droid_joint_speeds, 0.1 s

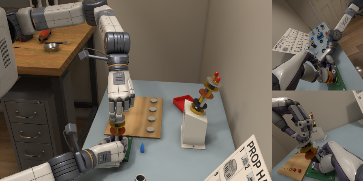R joints 21 50 -40 106 94 -16 27, 539 -107 864, 5 93 -36, 99 -1 12, 7, tips 22 31 124, 17 63 125, 6 43 72, -10 40 64, -21 39 58. L joints 98 13 -97 84 105 -49 -10, 539 -117 964, 1 -1 -100, -22 98 -2, 6, tips 15 -36 123, 24 -57 125, 7 -57 125, -10 -40 59, -21 -39 53. Torso joints 629. Base. Camera 677 -840 1475, -9 86 -50, 99 11 1

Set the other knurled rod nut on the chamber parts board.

[-0.01, 0.00, 0.00, 0.00, 0.01, 0.00, -0.02, 0.91, 0.000, 0.000, 0.000, 0.000, 0.000, 0.000, 0.000, 0.000, 0.000, 0.000, 0.000, 0.000, 0.000, 0.000, 0.000, 0.46, -0.14, -0.49, 0.43, -1.16, 0.12, 2.53, 1.00, 0.000, 0.000, 0.000, 0.000, 0.000, 0.000, 0.000, 0.000, 0.000, 0.001, -0.004, -0.012, 0.000, 0.000, 0.000, 0.002, 0.000, 0.000, 0.00]
